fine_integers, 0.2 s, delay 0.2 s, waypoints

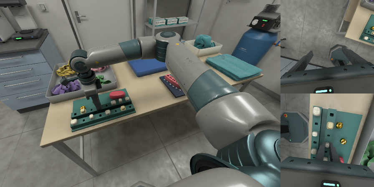R 577 -19 50, 0 0 -100, 99 -12 0, 19. L 441 423 264, 0 0 -100, 33 -94 0, 128. Base. Head -28 44. Camera 128 -36 518, 64 -34 -69, -46 -89 0
57722,-1933,5017,-23454,-20863,-3,1884,44056,42264,26364,-30959,-5290,75,12800,0,0,0,-4810,7636

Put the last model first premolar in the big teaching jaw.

57722,-1933,10017,-23469,-20831,-53,0,44063,42201,26384,-30961,-5291,70,12800,25,-17,2,-4796,7630
